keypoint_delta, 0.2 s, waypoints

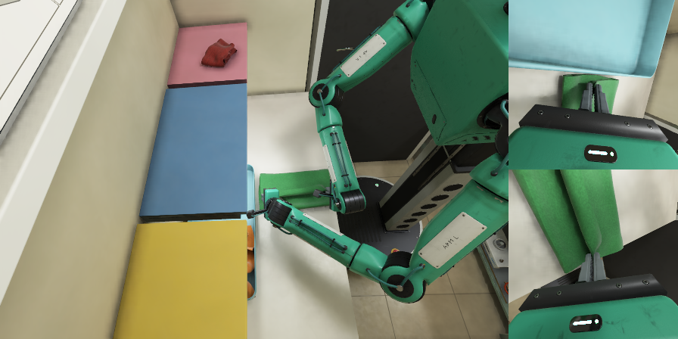R 222 980 455, -12 81 57, 3 -57 82, 3. L -37 980 434, -29 74 61, 3 -63 78, 6. Base. Camera 1027, -7 86 50, 100 8 0

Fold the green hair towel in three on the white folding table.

R499504492502497506501502498 L500504492501495505501501498 B500500500
